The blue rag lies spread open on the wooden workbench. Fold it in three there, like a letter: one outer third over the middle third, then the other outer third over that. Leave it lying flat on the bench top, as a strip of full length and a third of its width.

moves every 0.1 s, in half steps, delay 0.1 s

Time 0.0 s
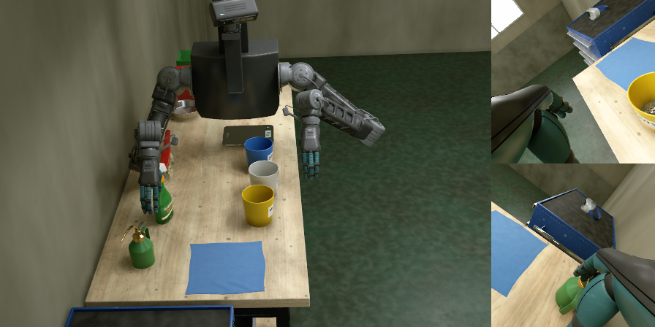C532 R412782650500600500499500400096t515488623i521606624m504606625r487607622e386795733 L536776683500600499501501600096t515512623i521394624m504394625r488393622e598781749

hold
R500498500 L500498500
R500494500e500492500 L500494500e500494500
R500486500e500486500 L500486500e500486500
R500478500e500478500 L500478500e500476502
R500472500e500470500 L500472500e500470500
R500464500e500464500 L500464500e500464502
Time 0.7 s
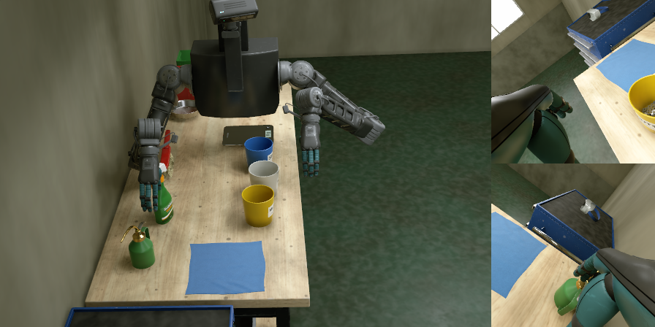C532 R412778650500600500499500400096t515488623i521606624m504606625r487607622e386791733 L536771683500600499501501600096t515512623i521394624m504394625r488393622e598776749

R500458500e500458500 L500458500e500460500
R500452500e500454498 L500452500e500456496
R500446500e502452494 L500446500e498454492
R500450500e502454496 L500448500e498454494
R500456500e500456500 L500456498e500456500
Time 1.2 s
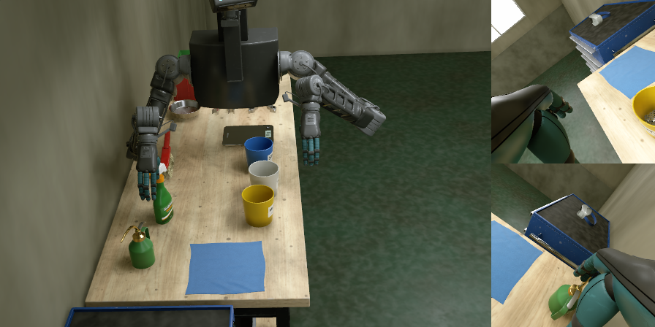C532 R412766650500600500499500400096t515488623i521606624m504606625r487607622e387779732 L536760683500600499501501600096t515512623i521394624m504394625r488393622e598765748

R500458500e500456500 L500458500e500456500
R500456500e500456500 L500458500e500456500
R500456500e500456500 L500456500e500456500
R500456500e500456500 L500456500e500456500
R500458500e500458500 L500458500e500458502
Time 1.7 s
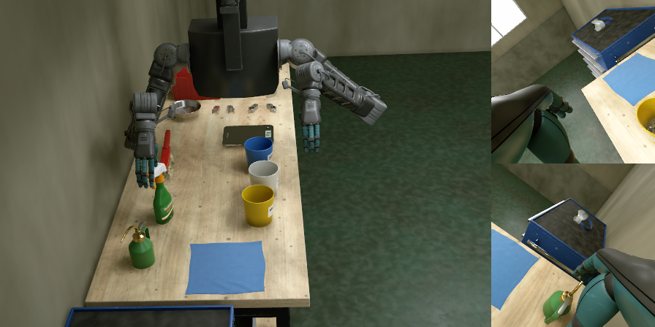C532 R412755649500600500499500400096t515488623i521606624m504606625r487607622e386768732 L536748683500600499501501600096t515512623i521394624m504394625r488393622e598753748

R500456500e500456500 L500456500e500458500
R500458500e500458500 L500458500e500458500
R500460500e500458500 L500458500e500458500
R500462500e500460502 L500460500e500458502
R500456500e500456500 L500456500e500456500
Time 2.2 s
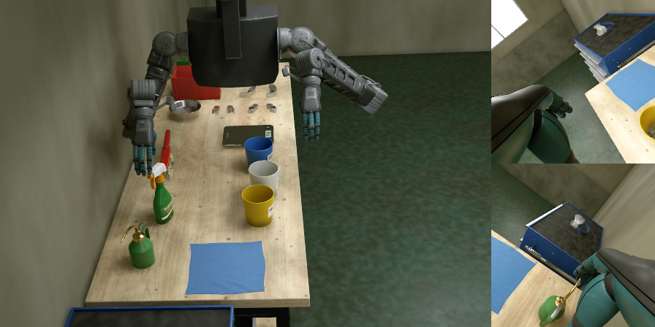C532 R412743650500600500499500400096t515488623i521606624m504606625r487607622e386757732 L536736683500600499501501600096t515512623i521394624m504394625r488393622e598742748

R500456500e500456500 L500458500e500456500
R500458500e500458500 L500458500e500458500
R500460500e500458500 L500460500e500458502
R500456500e500456500 L500456500e500456500
R500456500e500456500 L500456500e500456500
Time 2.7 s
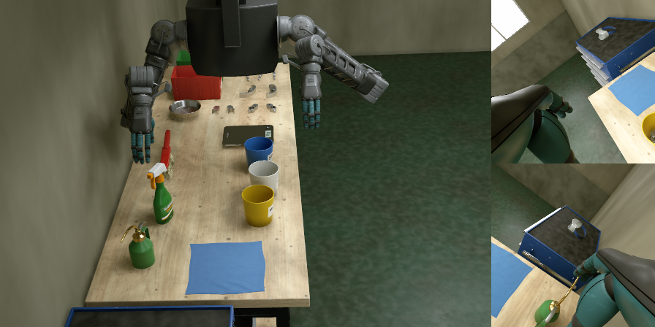C532 R412733650500600500499500400096t515488623i521606624m504606625r487607622e386745732 L536726683500600499501501600096t515512623i521394624m504394625r488393622e598731748

R500454500e500456498 L500454500e500456498
R500456500e500458500 L500456500e500458500
R500458500e500458500 L500460500e500458502
R500458500e500458500 L500458500e500458500
R500460500e500458500 L500458500e500458500
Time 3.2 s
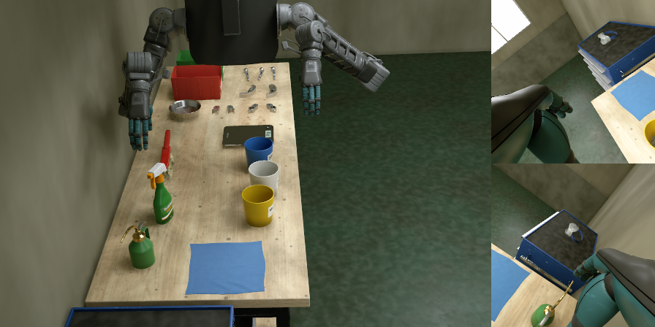C532 R412721650500600500499500400096t515488623i521606624m504606625r487607622e386734732 L536715683500600499501501600096t515512623i521394624m504394625r488393622e598720748

R500458500e500458500 L500458500e500458500
R500458500e500458500 L500458500e500458500
R500456500e500456500 L500458500e500458500
R500458500e500456502 L500458500e500456502
R500456500e500456500 L500456500e500454500
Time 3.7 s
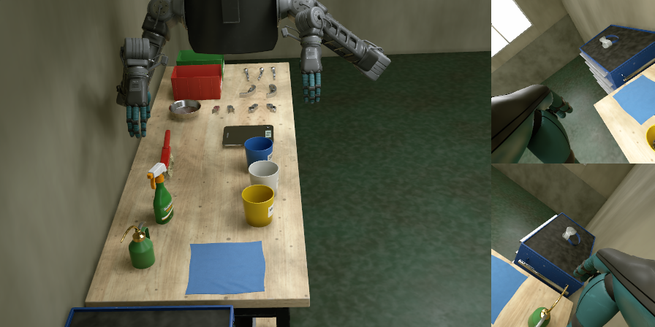C532 R412709649500600500499500400096t515488623i521606624m504606625r487607622e386723732 L536703683500600499501501600096t515512623i521394624m504394625r488393622e598709748

R500458500e500458500 L500458500e500456500
R500458500e500458500 L500458500e500458500
R500458500e500458500 L500458502e500458500
R500458500e500458500 L500456500e500458498
R500460500e500458500 L500460500e500458500
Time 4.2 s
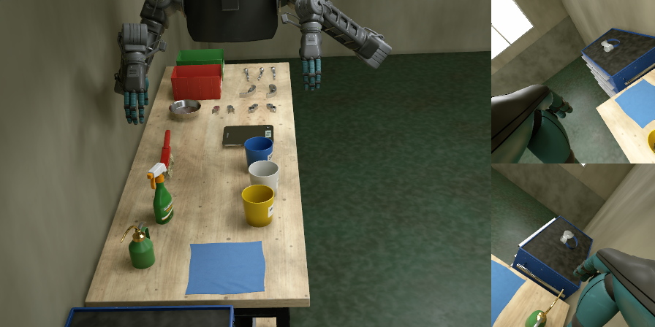C532 R412699649500600500499500400096t515488623i521606624m504606625r487607622e386712732 L536693683500600499501501600096t515512623i521394624m504394625r488393622e598697748

R500462500e500460502 L500464500e500460502
R500468500e500462506 L500468500e502462506
R500476500e500468506 L500474500e502466506
R500482500e500478504 L500482500e500478504
R500488500e500488500 L500490500e500490500
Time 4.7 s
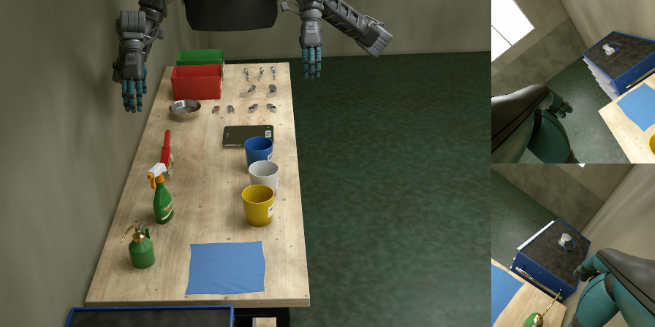C532 R412691650500600500499500400096t515488623i521606624m504606625r487607622e386703733 L536684683500600499501501600096t515512623i521394624m504394625r488393622e599689749

R500494500
hold
hold
hold
B504500501
B512500503
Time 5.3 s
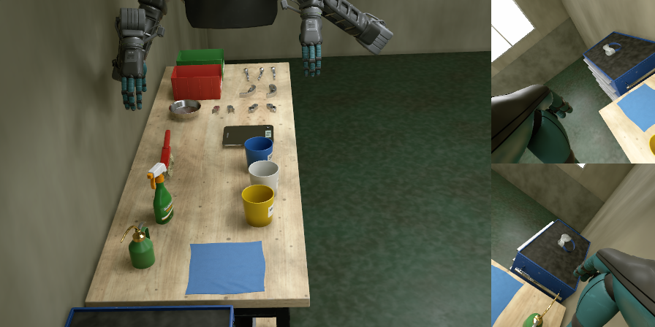C532 R412690649500600500499500400096t515488623i521606624m504606625r487607622e386703733 L536684683500600499501501600096t515512623i521394624m504394625r488393622e599688749

B522500505
B532500508
B541500510
B549499512
B556498514
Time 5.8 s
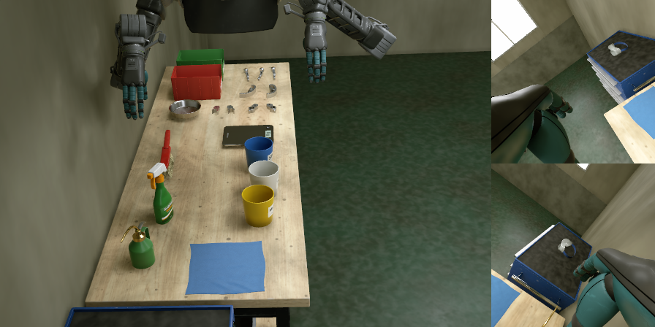C532 R416690630500600500502500400096t515488623i521606624m504606625r487607622e388703713 L539683667500600499498501600096t515512623i521394624m504394625r487393622e600688735

B562498515
B567498516
B570496517
B571495518
B571495517
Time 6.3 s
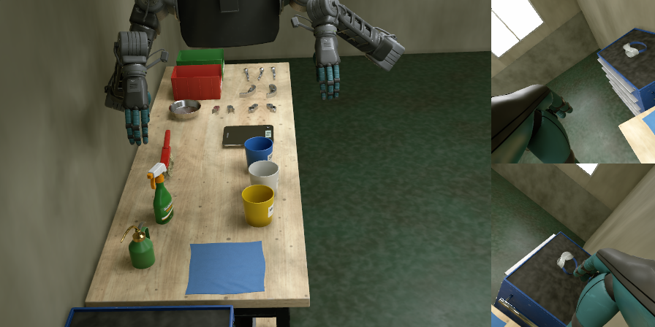C532 R424690592499600500508500400096t515488623i521606624m504606625r487607622e391703673 L545683636500600499492501600096t515512623i521394624m504394625r488393622e601688708

B569494517
B566493516
B561493516
B556493514
B549493512
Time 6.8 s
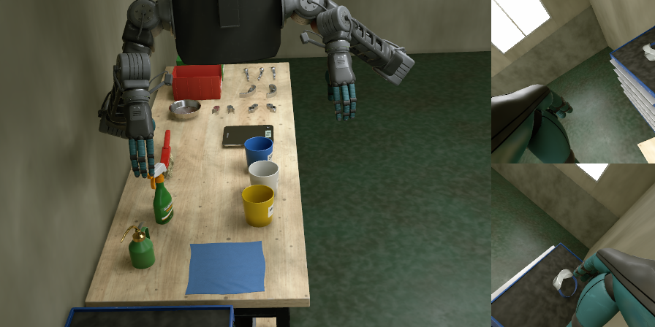C532 R434690552500600500514500401096t515488623i521606624m504606625r487607622e395703634 L551683604500600499486501599096t515512623i521394624m504394625r488393622e603688681

B542493510
B533495509
B523497506
B513498503
hold
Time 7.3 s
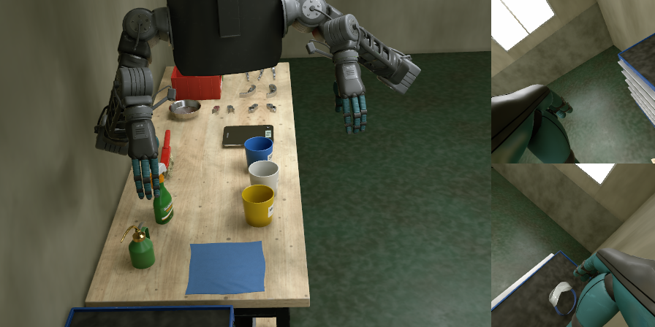C532 R437690538500600500516500401096t515488623i521606624m504606625r487607622e397703616 L553683593500600499484501599096t515512623i521394624m504394625r488393622e603688669

hold
hold
hold
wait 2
Li499500500m500504500
Li498500500m500524497r500516501
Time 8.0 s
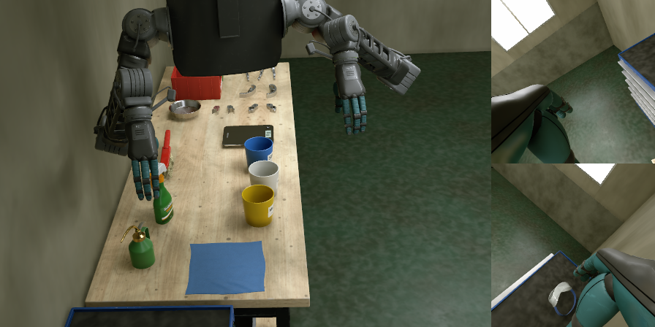C532 R437690538500600500516500401096t515488623i521606624m504606625r487607622e397703616 L553683593500600499484501599096t515512623i521394624m504395625r488393622e603688669

Li496500500m501551480r500543492
Li495500500m502555456r502562465
Lm502534457r503548448
Lm501512473
Lr501504480
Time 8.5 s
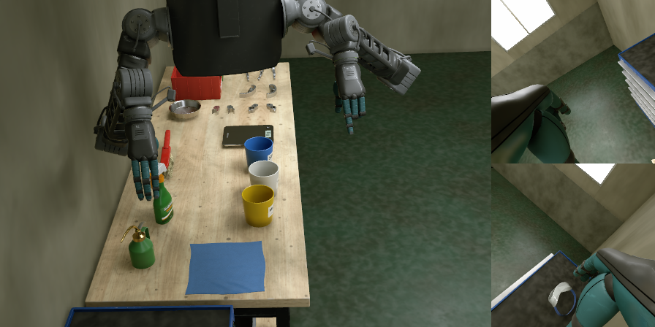C532 R437690538500600500516500401096t515488623i521606624m504606625r487607622e397703616 L553683593500600499484501599072t515512623i515396624m506455580r490460574e603688669

Lm500501495r500501493
Lr500499495
Ri499500500m500496500
Ri497500500m500476497r500484501
Ri496500500m501449480r500456492
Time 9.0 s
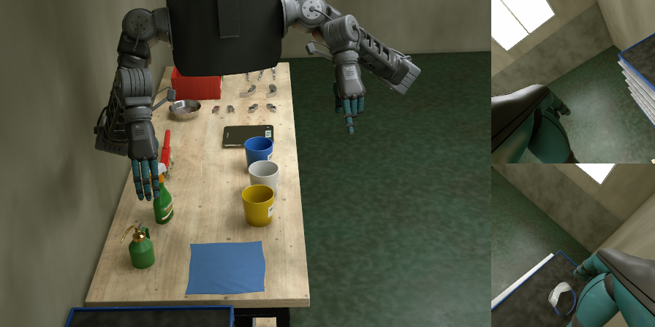C532 R437690538500600500516500401096t515488623i520606624m504599625r487603622e397703616 L553683593500600499484501599071t515512623i515396624m506456575r490459566e603688669

Ri495500500m502445456r502438465
Rm502466456r503452448
Rm501488473r502478457
hold
Rm500499495r500499494
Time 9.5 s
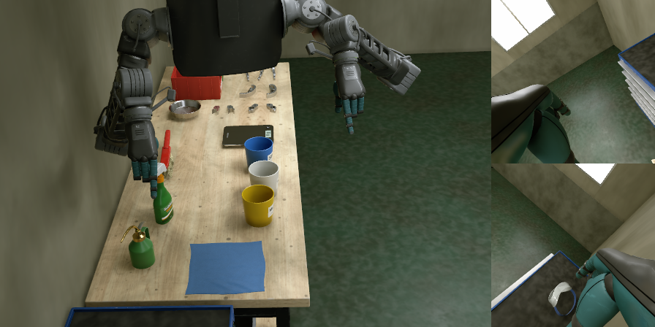C532 R437690538500600500516500401072t515488623i515605624m506544578r490539570e397703616 L553683593500600499484501599071t515512623i515396624m506456575r490459566e603688669

Rr500501496
hold
hold
R501518512t500502501i500498501 L486518501t500499500i500501500e506494506
R503536524500502500500t500505501i500495501 L474538499500502500500t500493502i500507502m500500499e508490510
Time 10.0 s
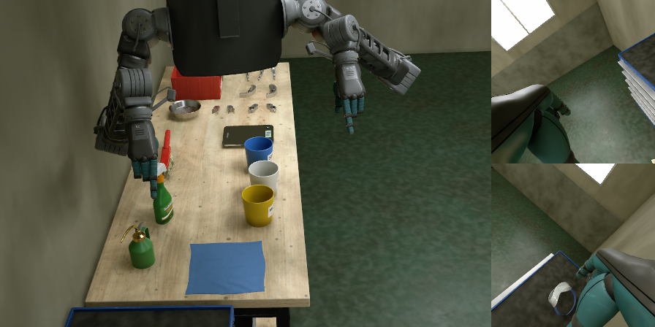C532 R437690538500600500516500401072t515488623i515605624m506544574r490540566e397704617 L553684593500600499484501599071t515512623i515396624m506456575r490459566e603688669

R503550532500504500500 L464552502500504500500t500496501i500502500e502502510
R503554534500504500500t500507502i500490502 L460558500t500489502i500505501r500500499e490518506
R502562538500504500500t500504501i500498501 L452566500500504500500t500481503i500513502m500500497r500500497
R502568542500504500500t500506502i500491502m500500499r500500499 L450570500500504500500t500496500i500498499m500500501r500500501
R504574546500504500500t500501499i500499499m500499500r501500500 L448576498500504500500m500500501
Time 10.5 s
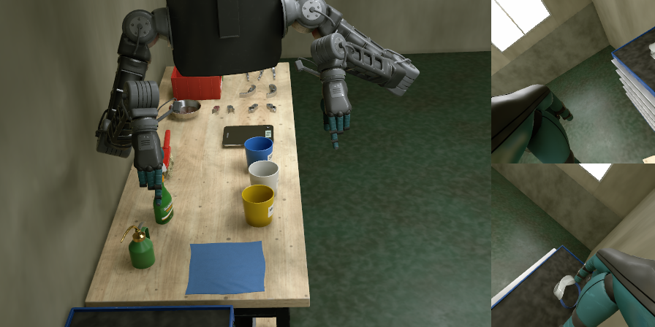C532 R438706548500600500513500401058t515496625i515596626m506544574r490540566e394713630 L541700593500600500487500599045t515495626i516414628m506456572r490459564e601692670

R504578548500504500500t500501499i500498499 L446582498500504500500t500505498r500500502
R504584548500504500500i500500499m500500501r500500501 L444588500500504500500t500500499
R504588548500504500500t500502500i500496500 L444590500500504500500t500497500i500501498
R504590550500504500500t500504500 L442594499500504500500i500500499
R504592550500506500500t500504500i500496500 L442596499500506502500t500491500i500501500m500500499r500500498
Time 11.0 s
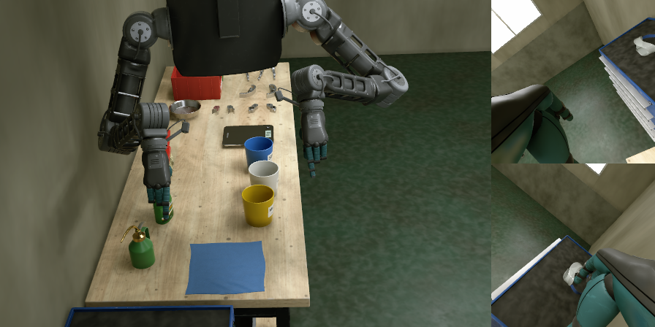C532 R439725560500600500510500400054t515498625i515591626m506544575r490540566e389721650 L528721592500600500490500600052t515499625i515408627m506456574r490459566e593703671

R504594550t500504500i500497500 L442600501t500497500i500497499m500501500r500501500
R506596550500504500500t500504500i500496500 L444602500498504500500t500497500i500507499
R504598548500504500500t500504500i500496500 L444602500498504500500t500498500i500506499m500500501r500500501e464530506
R504598546500504500500t500509500i500496500 L448600500500504500500i500508499
R506598544500504500500t500504500i500496500 L452600498500504500500t500497500i500503500
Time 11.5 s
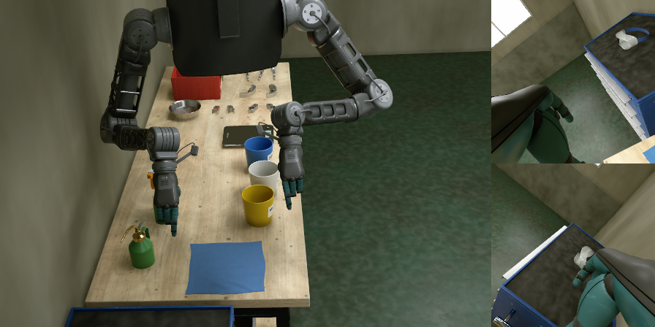C532 R440750573500600500506500400044t516505625i515586626m506544575r490540566e387723670 L513747592500600500494500600043t515493625i516413626m506457574r490460566e583712673

R504596542500504500500t500503500i500496500 L450602500500504500500t500497500i500504500
R504596538500504500500t500503500i500496500e500498546 L454600500498504500500i500505500
R504594536t500508500i500495500e502498538 L458598500t500492500
R503592534500502500500t500503500i500495500e507500534 L464594500500504500500t499497500i499504500
R503588532500504500500t500503500i500495500e513500529 L466590499t499492500i499505500
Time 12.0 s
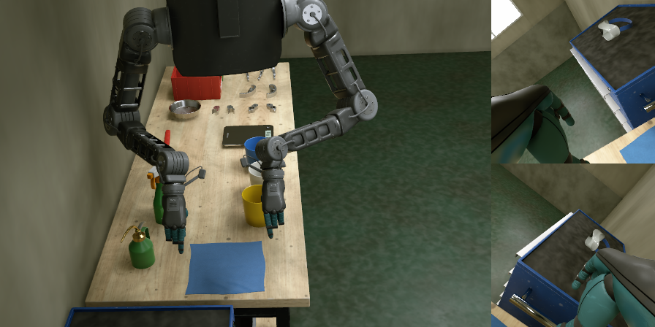C532 R441777584500600501503501400031t515514625i515578626m506544575r490540566e388723682 L501776592501600500498500600032t515486625i515421626m506456575r490460566e571719674

R503584526t500503500i500496500 L470586499t500497500i500505500
R503580522t500509500i500495500 L472584499498502502500t500497500i500506500
R501576520498502500500t500507499i500491499m500500499r500500499 L478580499t500496500i500505500
R503570518t501518496i502480495m500500497r500500497 L484574499t500496500e468510491
R503564514t500504499i500495499m500500499r500500499 L486566501500502500500t500496499i500505499
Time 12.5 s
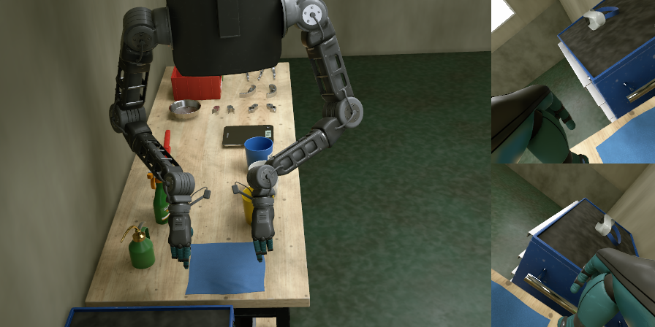C532 R442798590500600500500500400015t516524624i516566624m506544573r490540565e392724686 L494797592500600500499500600023t515480625i515428626m506456575r490460566e561722673

R502558510t500512498i501491498m500500498r500500498 L488560499t501489498i501512498m500500497r500500498
R502550506t499493502i498511503m500500502r500500502 L492552500t500499500i500501500m500500499r499500500
R500542506 L494544502i500497500m500500501r500500501
R500524502 L498526500i499494501m500500502r500500501
hold
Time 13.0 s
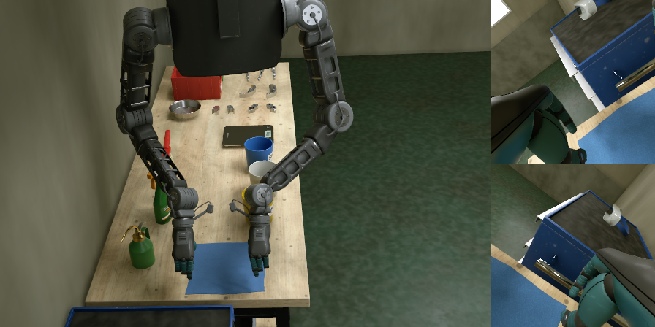C532 R442810592500600500500500400017t515524624i515570626m506544574r490540566e397725686 L492809592500600500500500600018t515477624i515431625m506456574r490460566e554724672

hold
R500500500
hold
L500500500
R500512500 L500512498
R502534500 L502536496
R502548500e511506477 L502550494
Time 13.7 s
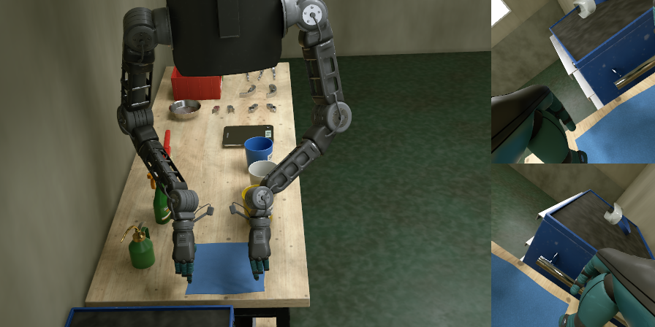C532 R442812592500600500500500400020t515522624i515571626m506544574r490540566e398725685 L492812591500600500500500600020t515478625i515429626m506456574r490460566e552724672

R504548500e503504470 L504548494
R500540498e499504472 L502538494
R502530500 L502530498
R500518500 L500520500
L502518506t501498500
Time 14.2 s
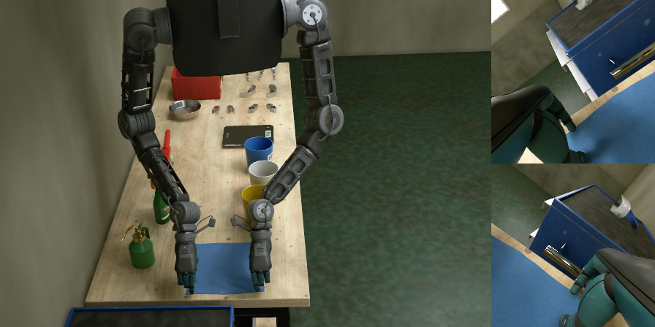C532 R443821591500600499500499400021t514521624i515570626m506544574r490540566e399726680 L492820589500600500500500600021t514480625i515431625m506457574r490460566e547724669

Rt501502500 Li501497501
Rt502503500i500502500 Lt502496500i500496501
Lt502495500
R498512504t501504500i500497500 L504516508t502495499i500500501
R498508500t502508499i501493499m500500498r500500498 L504510504t502491498i501505499m500500498r500500498
R498508498t502513498i502489498m500500497r500500497 L504508500t502487498i501509498m500500497r500500497
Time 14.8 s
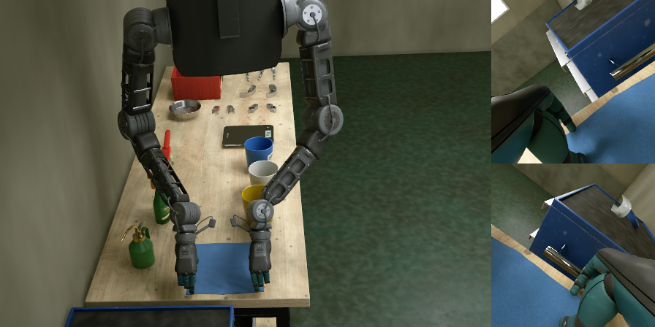C532 R443821590500600500500500400017t514522624i516566625m506544573r490540565e398726679 L492821589500600500500500600015t515475623i515434625m506457573r490460565e547724669

R498508496t502514497i501489497m500500497 L504506498t501489498i501510498m500500497r500500497
R498506494m500500497r500500497 L502506498m500500497r500500497
R500506494t501507499i500496499m500500497r500500497 L502504496t501495499i501505499m500500497r500500497
R500504492m500500497 L502504494t500496499i500504499m500500497r500500497
R500502494t500503500i500498500m500500497r500500497 L502502494t500496500m500500497r500500497
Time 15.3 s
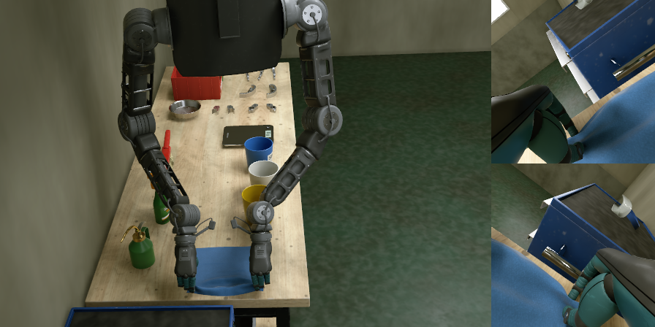C532 R443822589500600500500500400001t515534622i517556622m506544569r490540561e399727678 L492821587500600500500500600000t516465622i517444622m506457569r490460561e546724668

R498504494t500504500i500498500m500500497 L502502492i500502500m500500497r500499497
R500504494i500497500m500500497r500501497 L502502492t500497500i500502500m500500497
R500504494t500504500i500497500m500500497r500501497 L502502494t500497499i500502500m500500497r500499498
Ri500497500 Lt500496499i500502500r500499498
Rt501504499i501497499m500501498r500501498 Li500502500m500499498
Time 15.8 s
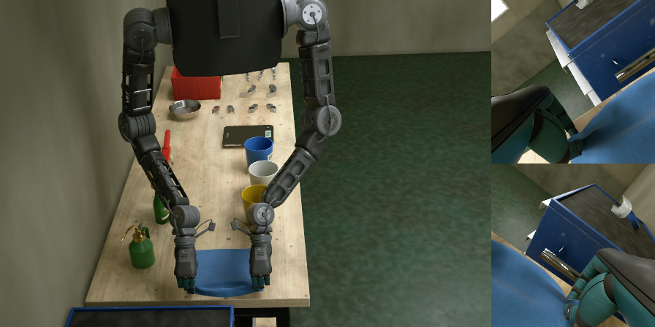C532 R443821587500600500500500400000t515537622i517553623m506544564r490541557e399727676 L492821586500600500500500600000t516463622i517447622m507456564r490458557e546724667

Rt501505499i501496499 Li500502500r500499499
Rm500501499r500502499 Lt500495499i500503499m500499499r500499499
R500502502 L502500502
R498488506i500496499 L502488508
R499472512t500505499i500495499 L501472514e529498511
R499462520 L499460520i501504499
R499462522t501506498i501494498 L499460520
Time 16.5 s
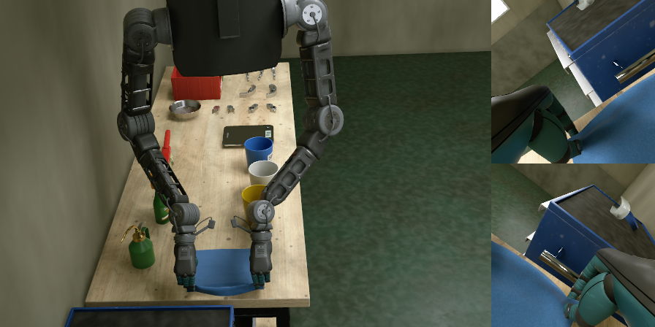C532 R443818589500600500500500400000t515538623i517553624m506545563r490544555e397726680 L492817588500600500500500600000t516462622i517447623m507455563r490457555e550724669

R499474516t501507498 L499476516t501495499
Ri501494498 L500492506
Lt500494499i500505499
hold
Lt501494498
